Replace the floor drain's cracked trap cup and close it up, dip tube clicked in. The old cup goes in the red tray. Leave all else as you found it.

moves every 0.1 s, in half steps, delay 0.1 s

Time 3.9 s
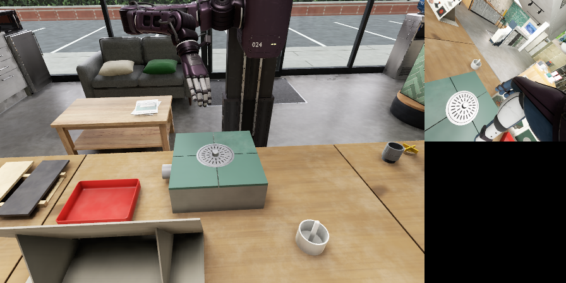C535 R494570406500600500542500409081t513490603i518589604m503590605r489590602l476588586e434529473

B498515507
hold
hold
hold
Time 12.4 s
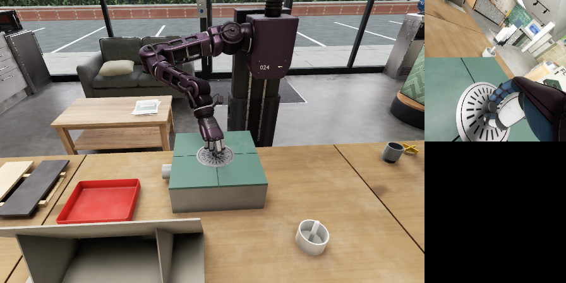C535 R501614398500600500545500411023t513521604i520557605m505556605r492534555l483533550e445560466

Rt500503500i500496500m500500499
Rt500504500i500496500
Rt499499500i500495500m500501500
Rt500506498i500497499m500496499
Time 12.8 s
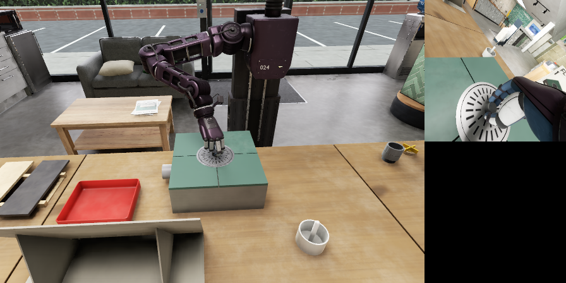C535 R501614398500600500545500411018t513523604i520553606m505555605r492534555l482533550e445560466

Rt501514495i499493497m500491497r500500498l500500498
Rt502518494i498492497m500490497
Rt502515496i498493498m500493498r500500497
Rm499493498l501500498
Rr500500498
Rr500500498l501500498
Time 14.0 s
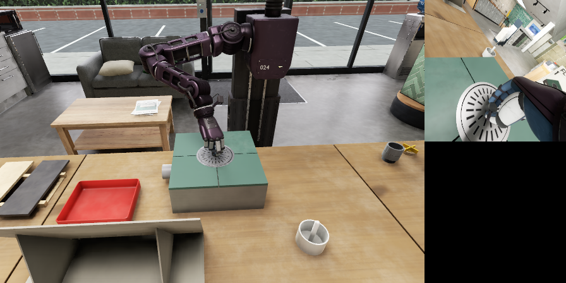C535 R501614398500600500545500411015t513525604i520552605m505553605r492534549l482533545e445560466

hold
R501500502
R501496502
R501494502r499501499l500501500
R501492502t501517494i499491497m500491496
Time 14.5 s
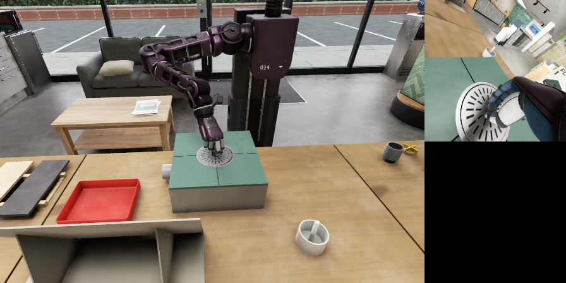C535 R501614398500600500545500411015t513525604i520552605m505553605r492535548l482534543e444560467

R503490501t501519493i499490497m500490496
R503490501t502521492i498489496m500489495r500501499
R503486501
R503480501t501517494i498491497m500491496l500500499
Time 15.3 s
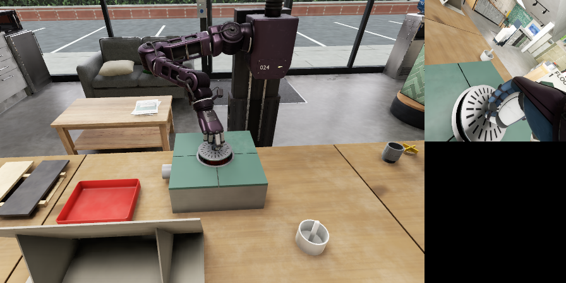C535 R501607398500600500545500411015t513525604i520552605m505553605r491536546l482535542e444558467

Rt502521492i498489496m500489495
R503494501
hold
hold
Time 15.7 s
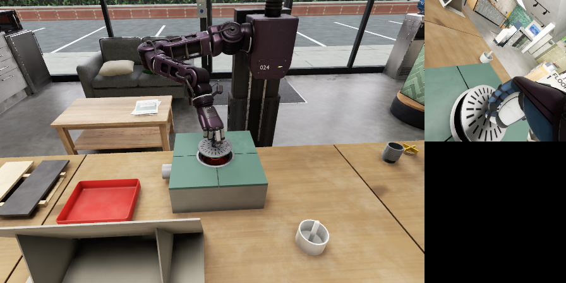C535 R501605398500600500545500411014t513526604i520552605m505553605r491536546l482535542e444557467

R529498504500498500500
R556496507500496500500
R573496507500494500500e518518457
R577498505500494500500
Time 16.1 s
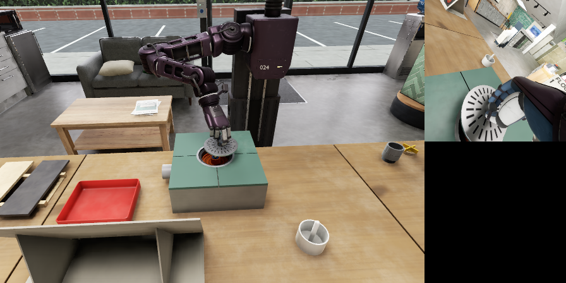C535 R509605399500600500547500412014t513526604i520552605m505553605r491536546l482535542e446560462

R577496505500492500500
R576498508500492500500
R581502510500492500500
R585506511500492500500
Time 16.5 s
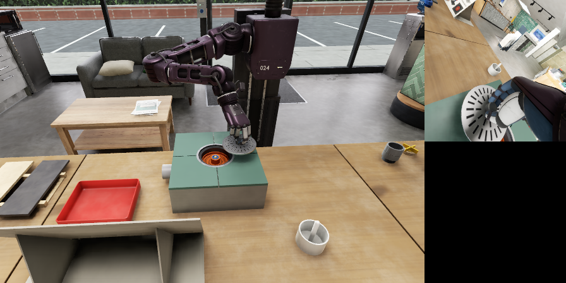C535 R522604400500600500551500414014t513526604i520552605m505553605r491536546l482535542e450564454

R590508511500492500500
R588510512500492500500e550520441
R586512513497492499500e551506442
R586512513497490499500e552490440
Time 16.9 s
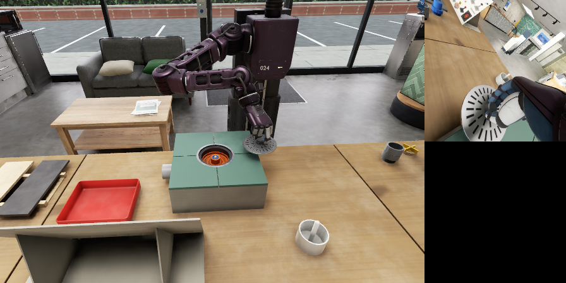C535 R541606402500600500557500418014t513526604i520552605m505553605r491536546l482535542e463571440

R586510513500490500500e556482438
R586508513500492500500e560476439
R586510513500492500500e568476442
R587510510500492500500e573474445
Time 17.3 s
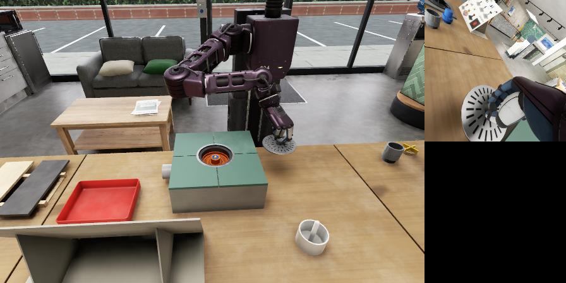C535 R558608405500600500561500421014t513526604i520552605m505553605r491536546l482535542e476568428

R586510513500490500500e575466448
R585508515500492500500e575472455
R585508515500492500500e579470460
R584510513499492498500e580480468
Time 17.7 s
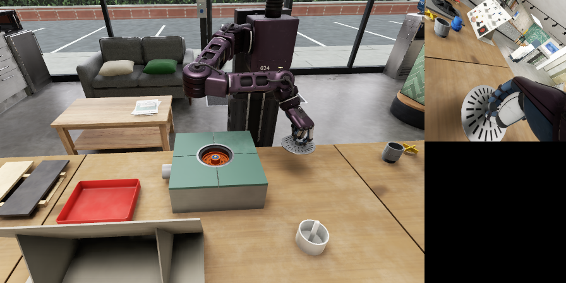C535 R575610407500600500566500425014t513526604i520552605m505553605r491536546l482535542e491563419

R577520512499492498500
R568532511500494500500
R561538509500494500500
R559538510
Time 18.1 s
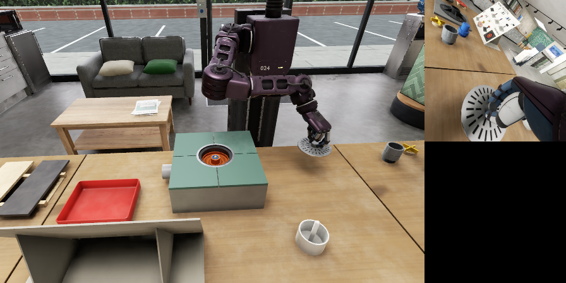C535 R589616409500600500569500428014t513526604i520552605m505553605r491536546l482535542e505566415

R560540512499494498500
R559542510
R541544506498496501500
R518546504
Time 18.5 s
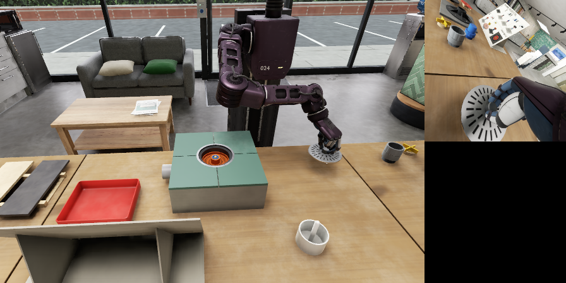C535 R600624410500600500572500430014t513526604i520552605m505553605r491536546l482535542e516572416

R503546501
R498548501
R500546500
R501542502
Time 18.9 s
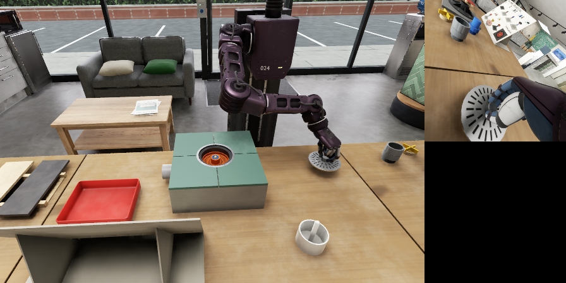C535 R600632410500600500572500431014t513526604i520552605m505553605r491536546l482535542e516577418

R501526504
R501510504
hold
hold
hold
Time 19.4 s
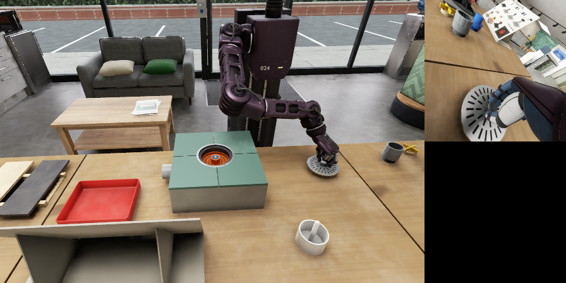C535 R600637410500600499572500430014t513526604i520552605m505553605r491536546l482535542e516580419

hold
R501508502
R500514500
R500516500
R502514499
R503512501
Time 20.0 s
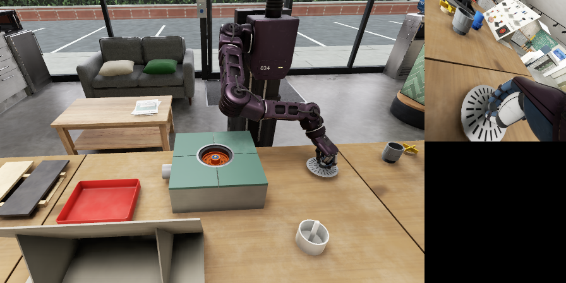C535 R600639410500600499572500430014t513526604i520552605m505553605r491536546l482535542e516582420

R501508502
R501506502
R501506502
R501506502
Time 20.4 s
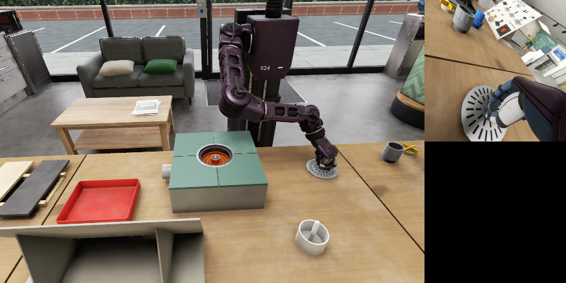C535 R600640410500600499572500430014t513526604i520552605m505553605r491536546l482535542e517583420

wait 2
R501506502t501511497i499494498m500494498
Rt500501500i500500501m500499500
Rt500498500i500502500m500502500
Rt500496500i500504500m500504500
Rt500490500i500511499m500510500r500500501l500500501
Rt500490500i500512500m500511500r500499503l500499502
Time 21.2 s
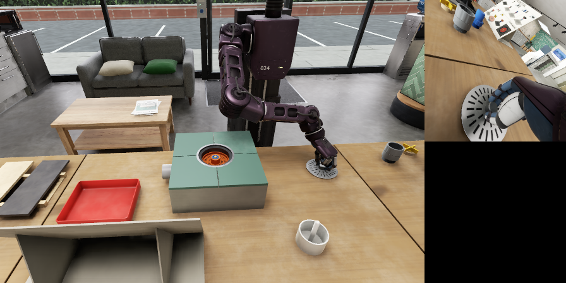C535 R600641410500600499572500430021t513522604i520555605m505556605r491536546l481535542e517583420

Rt500493500i500508500m500507500r500498506l501498505
Rt500498500i500502500r500499504l501499503
Rm500499500
Rr500500502l500500501
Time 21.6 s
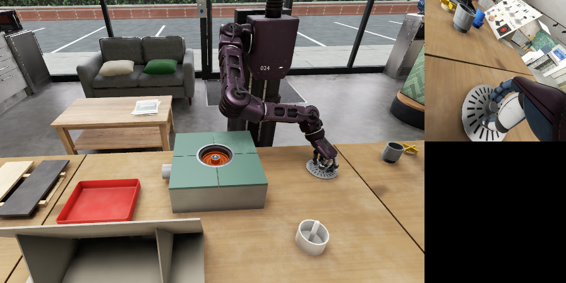C535 R600641410500600499572500430038t513514604i520565605m505565605r492534551l482533546e517583420

R501492502t500499500i500501500m501501500
R503476501l500500501
R503464501t500498500i500502500m500502500r500500502l500500501
R503460501l500500501
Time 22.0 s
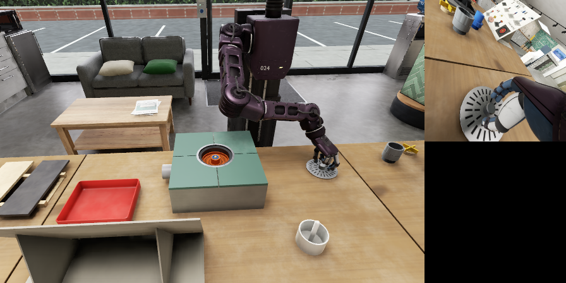C535 R600637410500600499572500430039t513514604i520565605m506566605r492534553l482533547e516581420

R501458502t500497500i500502500m500502500r500500502l500500501
R501456502t500498500l500500501
R501466502l501500501
Rl501500501
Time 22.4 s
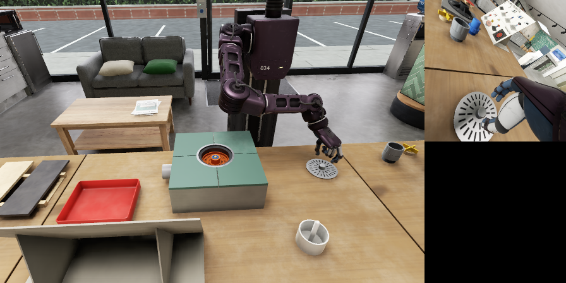C535 R600629410500600499572499430043t513511604i520567605m505567605r492534555l482533549e516577418

R503496501
Rl500500501
hold
R496498501t500498500i500502500m500502500
R478476498500502500500e476474492
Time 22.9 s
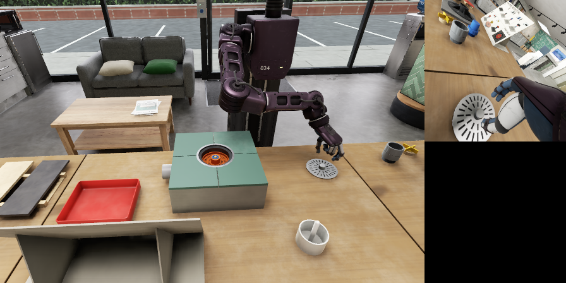C535 R600628410500600499572500430043t513511604i520567605m505567605r492534555l482533550e515576418

R456452495500504500500t500497500i500503500m500503500e455458489
R442436494500506500500e441450490
R441434497500506500500t500497500i500503500m500503500e442448494
R440432495500506500500e442428494
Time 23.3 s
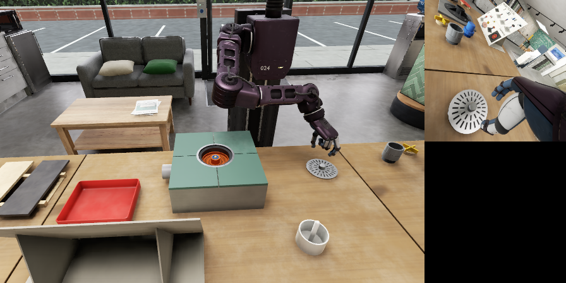C535 R591618409500600499570499428049t512509604i520570605m506570605r492534555l482533550e505568416

R438436493501506502500t500497500i500502500m500502500e437424498
R420450492501508502500t500498500e419440511
R402466490503510501500t500498500i500502500m500502500e405462527
R390478490502512499500e396472541
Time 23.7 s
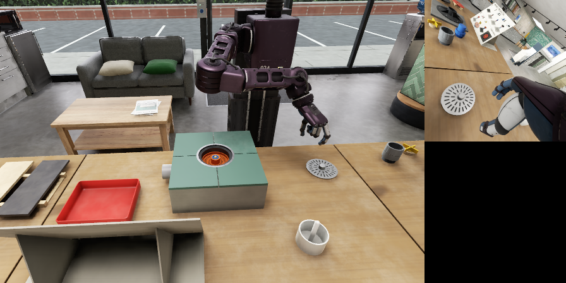C535 R579607407500600499567499426054t512506604i520572605m506572605r492534555l482533550e496558416

R389482488500512500500t500498500i499502500m500502500
R390482490501512502500
R391480490501512502500t500498500i500502500m500502500
R396480490501512502500
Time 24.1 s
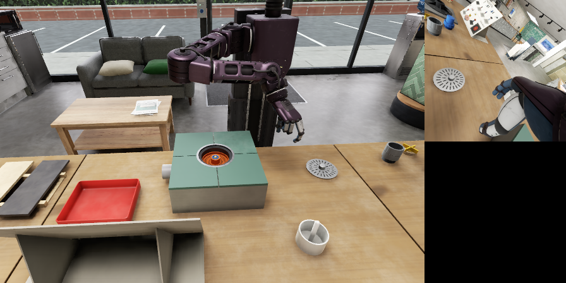C535 R557603405501600500561499421057t512504604i520574605m506574605r492534555l482533550e474554426

R395482488500512500500t500498500i500502500
R396484490500512500500
R397488492500512500500
R404496493501510502500
